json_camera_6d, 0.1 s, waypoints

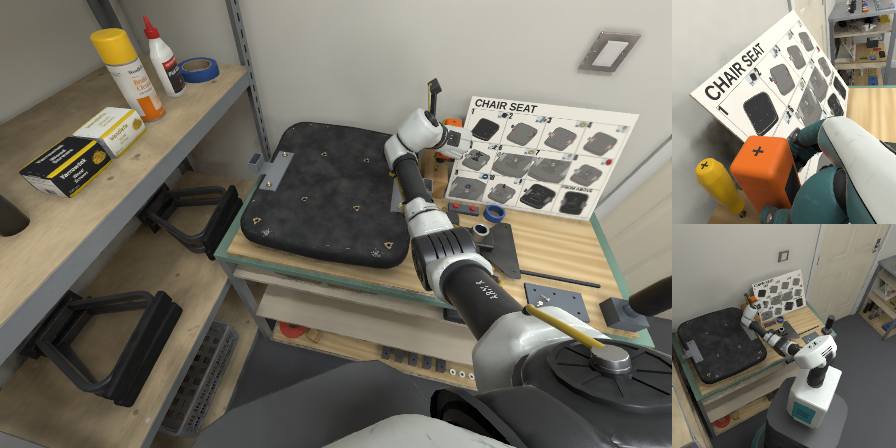R 321 -236 806, 16 -15 98, 98 16 -14, 36, tips 15 19 124, 23 70 126, 5 70 125, -10 43 56, -22 42 51. Base. Head -20 50. Camera 677, 0 -63 -78
{"arm": {"position": [0.321, -0.236, 0.806], "rotation": [0.137, -0.976, -0.169, 0.977, 0.161, -0.137], "gripper": 0.036, "thumb": [0.015, 0.019, 0.124], "index": [0.023, 0.070, 0.126], "middle": [0.005, 0.070, 0.125], "ring": [-0.010, 0.043, 0.056], "little": [-0.022, 0.042, 0.051]}, "base": [0.000, 0.000, 0.000], "head": [-0.348, 0.873]}

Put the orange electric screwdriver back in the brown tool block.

{"arm": {"position": [0.320, -0.228, 0.815], "rotation": [0.135, -0.977, -0.167, 0.978, 0.158, -0.136], "gripper": 0.021, "thumb": [0.018, 0.053, 0.113], "index": [0.022, 0.052, 0.121], "middle": [0.005, 0.052, 0.117], "ring": [-0.011, 0.042, 0.057], "little": [-0.021, 0.042, 0.051]}, "base": [0.000, 0.000, 0.000], "head": [-0.340, 0.874]}
